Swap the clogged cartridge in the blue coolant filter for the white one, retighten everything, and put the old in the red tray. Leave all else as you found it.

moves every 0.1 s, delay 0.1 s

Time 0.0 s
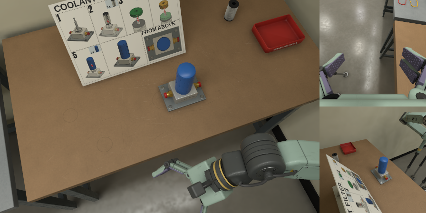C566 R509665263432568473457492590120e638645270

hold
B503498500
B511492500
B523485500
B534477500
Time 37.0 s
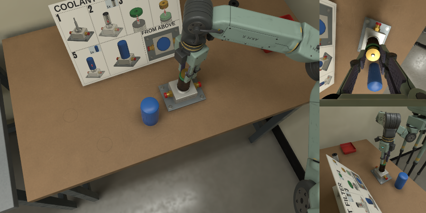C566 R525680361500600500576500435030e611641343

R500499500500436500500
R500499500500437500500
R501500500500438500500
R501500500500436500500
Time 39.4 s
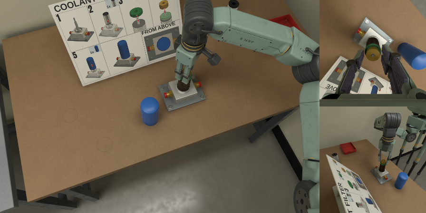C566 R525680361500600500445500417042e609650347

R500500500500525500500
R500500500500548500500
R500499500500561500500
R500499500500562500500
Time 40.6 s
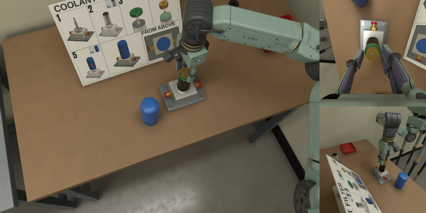C566 R525680361500600500479500598042e611639342

R501500500500563500500e501499500
R500500500500563500500e500502501
R500500500500564500500e500500500
R499500500500563500500e499503501
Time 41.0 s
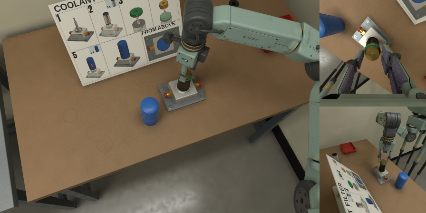C566 R525680361500600500555500584042e611639343

R500500500500563500500e500500500
R500500500500563500500e501497498
R500500500500562500500e501498499
R500500500500563500500e500499500
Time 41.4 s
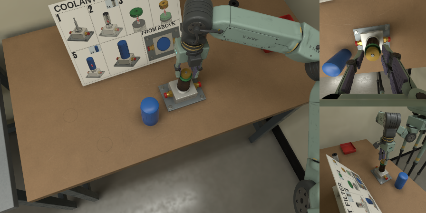C566 R525680361500600500600500498042e611639342

R500500500500562500500e500502501
R500500500500563500500e500500500
R500500500500563500500e500501500
R500500500500558500460
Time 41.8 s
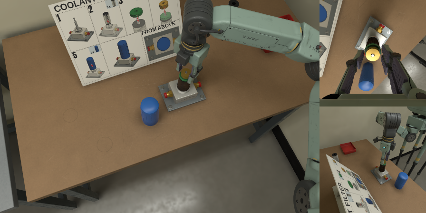C566 R525680361500600500561500421042e611639342

R500500500500538500460
R500499500500515500460
R500500500500503500462
hold
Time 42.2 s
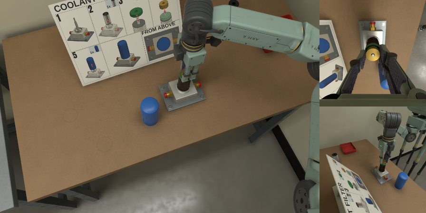C566 R525680361500600500531500405031e612637341

R500500500500499500500
hold
hold
hold
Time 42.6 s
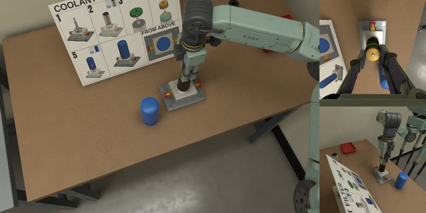C566 R525680361500600500531500405030e611637341

hold
R500500500500475500500e500510505
R500500500500450500500
R500500500500438500500
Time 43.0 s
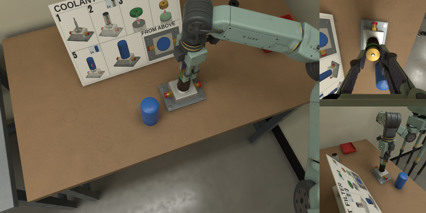C566 R525680361500600500552500414030e611638342

R500500500500438500500
R500500500500436500500
R500500500500436500500
R500500500500437500500e495518507
